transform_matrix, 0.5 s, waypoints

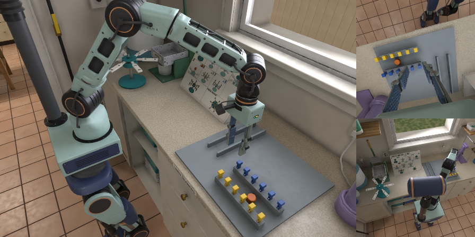R 417 -372 200, 0 1 -100, -2 100 1, 46. Base. Camera -54 -780 793, 40 67 -63, 86 -51 0
matrix: -1.000 -0.021 0.001 0.417 -0.021 1.000 0.006 -0.372 -0.001 0.006 -1.000 0.200; gripper: 0.046
base: 0.000 0.000 0.000

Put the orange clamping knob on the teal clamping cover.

matrix: -1.000 0.006 -0.002 0.421 0.006 1.000 0.000 -0.471 0.002 0.000 -1.000 0.160
